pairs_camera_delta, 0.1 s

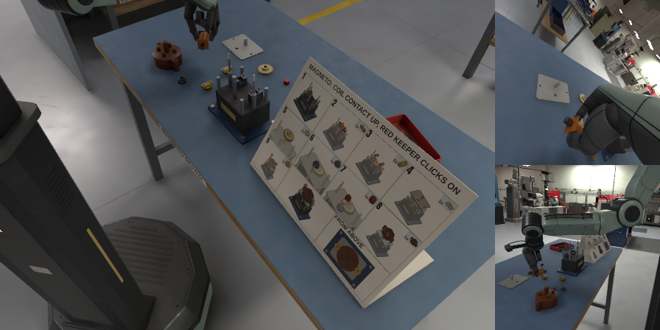R -134 -402 1175, 0 79 61, 100 5 -6, 14, tips 20 33 148, 22 77 150, 8 54 75, -14 51 68. Base. Camera 738, -2 -64 -77

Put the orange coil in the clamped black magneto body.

position x=+6 y=-16 z=-40 rotation rx=-1.1 ry=-3.2 rz=-3.1 grip=-14 thumb thumb_x=+3 thumb_y=+27 thumb_z=-9 index index_x=+3 index_y=-27 index_z=-9 middle middle_x=+0 middle_y=+0 middle_z=+0 ring ring_x=+0 ring_y=-1 ring_z=+0 | base forward=+0 left=+0 turn_left=+0.0
